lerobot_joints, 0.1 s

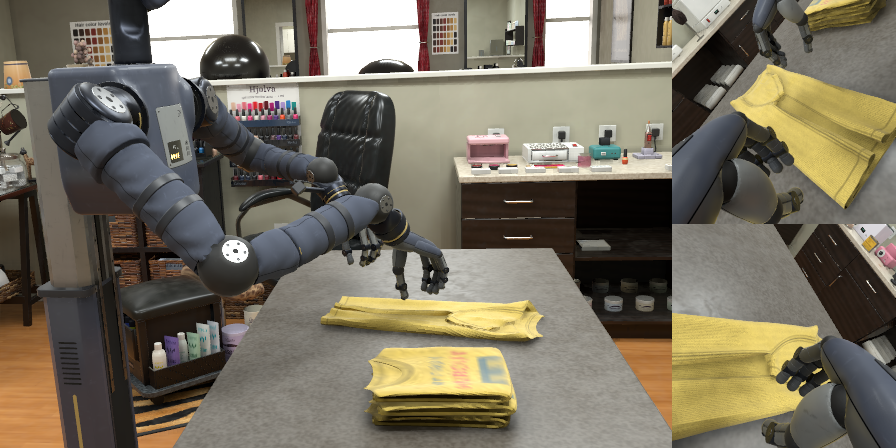R joints 45 15 -56 86 40 -63 10, 574 31 93, 1 4 -100, 72 69 4, 39, tips 15 20 125, 21 74 125, 4 74 125, -12 75 122, -27 76 109. L joints 9 63 -32 124 48 -47 17, 431 223 97, 4 -10 -99, -84 53 -9, 24, tips 15 -27 124, 21 -66 125, 4 -66 125, -13 -67 122, -27 -68 110. Torso joints 754. Base. Camera 661 -1316 543, -17 96 -23, 99 17 -4
{"right_j1.pos": 45.5, "right_j2.pos": 15.0, "right_j3.pos": -55.8, "right_j4.pos": 85.7, "right_j5.pos": 39.8, "right_j6.pos": -62.6, "right_j7.pos": 10.1, "right_grip.pos": 41, "right_thumb_x.pos": 14.7, "right_thumb_y.pos": 19.6, "right_thumb_z.pos": 124.6, "right_index_x.pos": 20.9, "right_index_y.pos": 73.9, "right_index_z.pos": 125.3, "right_middle_x.pos": 3.8, "right_middle_y.pos": 74.2, "right_middle_z.pos": 125.4, "right_ring_x.pos": -12.2, "right_ring_y.pos": 74.6, "right_ring_z.pos": 122.0, "right_little_x.pos": -27.5, "right_little_y.pos": 76.4, "right_little_z.pos": 109.2, "left_j1.pos": 9.0, "left_j2.pos": 63.5, "left_j3.pos": -32.3, "left_j4.pos": 124.4, "left_j5.pos": 48.4, "left_j6.pos": -46.7, "left_j7.pos": 16.7, "left_grip.pos": 25, "left_thumb_x.pos": 15.1, "left_thumb_y.pos": -27.2, "left_thumb_z.pos": 124.0, "left_index_x.pos": 20.8, "left_index_y.pos": -66.0, "left_index_z.pos": 125.2, "left_middle_x.pos": 3.8, "left_middle_y.pos": -66.0, "left_middle_z.pos": 125.2, "left_ring_x.pos": -12.9, "left_ring_y.pos": -66.8, "left_ring_z.pos": 121.8, "left_little_x.pos": -27.2, "left_little_y.pos": -68.1, "left_little_z.pos": 109.6, "t1.pos": 754.0, "forward.pos": 0.0, "left.pos": 0.0, "turn_left.pos": 0.0}

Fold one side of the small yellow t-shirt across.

{"right_j1.pos": 44.6, "right_j2.pos": 15.2, "right_j3.pos": -55.9, "right_j4.pos": 87.6, "right_j5.pos": 38.0, "right_j6.pos": -63.4, "right_j7.pos": 12.4, "right_grip.pos": 41, "right_thumb_x.pos": 14.9, "right_thumb_y.pos": 20.2, "right_thumb_z.pos": 123.8, "right_index_x.pos": 20.9, "right_index_y.pos": 74.0, "right_index_z.pos": 125.2, "right_middle_x.pos": 3.9, "right_middle_y.pos": 74.1, "right_middle_z.pos": 124.7, "right_ring_x.pos": -12.2, "right_ring_y.pos": 74.6, "right_ring_z.pos": 121.9, "right_little_x.pos": -27.4, "right_little_y.pos": 76.6, "right_little_z.pos": 109.2, "left_j1.pos": 8.8, "left_j2.pos": 63.3, "left_j3.pos": -32.4, "left_j4.pos": 124.4, "left_j5.pos": 48.0, "left_j6.pos": -46.5, "left_j7.pos": 16.8, "left_grip.pos": 36, "left_thumb_x.pos": 15.0, "left_thumb_y.pos": -20.2, "left_thumb_z.pos": 124.0, "left_index_x.pos": 20.8, "left_index_y.pos": -74.0, "left_index_z.pos": 125.2, "left_middle_x.pos": 3.8, "left_middle_y.pos": -74.0, "left_middle_z.pos": 125.2, "left_ring_x.pos": -12.9, "left_ring_y.pos": -74.8, "left_ring_z.pos": 121.7, "left_little_x.pos": -27.2, "left_little_y.pos": -76.1, "left_little_z.pos": 109.6, "t1.pos": 754.0, "forward.pos": 0.0, "left.pos": 0.0, "turn_left.pos": 0.0}
